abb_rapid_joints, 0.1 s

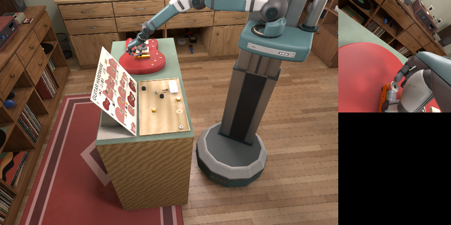R joints 86 83 46 13 -10, 124 -748 922, -10 -2 -99, 21 -98 0, 12, tips 17 28 106, 17 66 107, 6 43 74. Torso joints 844. Base. Camera 1167 74 1728, -61 -34 -72, -46 89 -2
MoveAbsJ [85.8,83.4,46.3,13.0,-9.8], vmax, fine, tool0;
g_MoveTo 11.8;
Set_thumb [17.2,28.0,105.8];
Set_index [17.4,66.0,107.3];
Set_middle [5.9,43.5,73.6];
Set_torso [844.1];
Set_base [0.0,0.0,0.0];

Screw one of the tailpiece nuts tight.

MoveAbsJ [86.1,83.6,46.0,13.1,-8.1], vmax, fine, tool0;
g_MoveTo 0.0;
Set_thumb [18.2,39.0,101.8];
Set_index [19.4,55.0,102.3];
Set_middle [6.2,43.5,70.6];
